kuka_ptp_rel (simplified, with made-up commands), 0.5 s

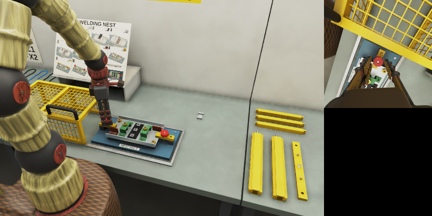R joints -1 -9 35 117 0 36 -114, 414 7 908, 0 0 -100, 91 41 0, 42. Torso joints 160. Camera -364 -461 1603, 77 22 -60, 25 -97 -2

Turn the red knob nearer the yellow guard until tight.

PTP_REL {A1 -0.09, A2 0.26, A3 0.36, A4 0.05, A5 -0.02, A6 -0.70, A7 -31.00}
GRIP(2.3)
